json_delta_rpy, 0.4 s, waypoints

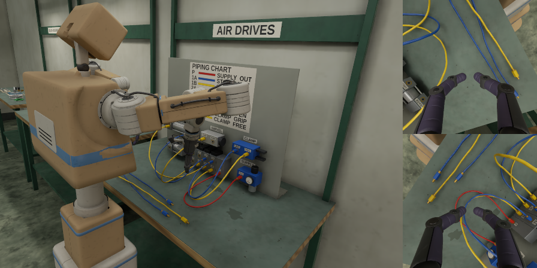R 325 -202 173, 9 17 -98, 79 59 18, 13, tips 0 -15 146, 0 14 147. L 326 233 155, 7 -17 -98, -85 51 -15, 14, tips 0 16 146, 0 -15 147. Base. Camera -340 -881 631, 70 65 -31, 69 -72 6

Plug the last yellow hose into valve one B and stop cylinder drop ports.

{"right": {"position": {"x": -80.5, "y": -35.3, "z": -99.1}, "rotation": {"roll": -6.2, "pitch": 11.2, "yaw": -24.7}, "thumb": {"thumb_x": 0.0, "thumb_y": -0.2, "thumb_z": -0.2}, "index": {"index_x": 0.0, "index_y": 0.8, "index_z": -0.7}}, "left": {"position": {"x": -86.5, "y": 54.8, "z": -85.4}, "rotation": {"roll": 5.4, "pitch": 9.9, "yaw": 26.7}, "thumb": {"thumb_x": 0.0, "thumb_y": 0.6, "thumb_z": 0.0}, "index": {"index_x": 0.0, "index_y": -0.2, "index_z": -0.1}}, "base": {"forward": 0.1, "left": 0.0, "turn_left": 0.0}}
